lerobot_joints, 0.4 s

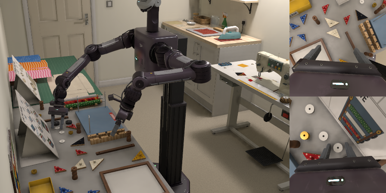R joints 72 20 -106 49 -37 13 -114, 648 -97 15, 23 39 -89, 86 -51 0, 46. L joints 76 101 -83 123 -58 1 -98, 414 379 214, 37 -21 -91, -50 -87 0, 110. Torso joints 800. Base. Camera 818 1696 997, -36 -84 -41, -92 39 1
{"right_j1.pos": 71.9, "right_j2.pos": 19.8, "right_j3.pos": -106.4, "right_j4.pos": 48.8, "right_j5.pos": -37.2, "right_j6.pos": 13.4, "right_j7.pos": -114.4, "right_grip.pos": 42, "left_j1.pos": 76.0, "left_j2.pos": 100.5, "left_j3.pos": -83.5, "left_j4.pos": 122.6, "left_j5.pos": -57.7, "left_j6.pos": 1.4, "left_j7.pos": -97.9, "left_grip.pos": 100, "t1.pos": 799.7, "forward.pos": 0.0, "left.pos": 0.0, "turn_left.pos": 0.0}

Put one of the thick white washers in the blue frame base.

{"right_j1.pos": 71.9, "right_j2.pos": 19.7, "right_j3.pos": -106.5, "right_j4.pos": 48.7, "right_j5.pos": -37.3, "right_j6.pos": 13.5, "right_j7.pos": -114.4, "right_grip.pos": 0, "left_j1.pos": 76.0, "left_j2.pos": 100.5, "left_j3.pos": -83.5, "left_j4.pos": 122.6, "left_j5.pos": -57.7, "left_j6.pos": 1.4, "left_j7.pos": -97.9, "left_grip.pos": 100, "t1.pos": 799.7, "forward.pos": -0.1, "left.pos": 0.3, "turn_left.pos": 0.0}
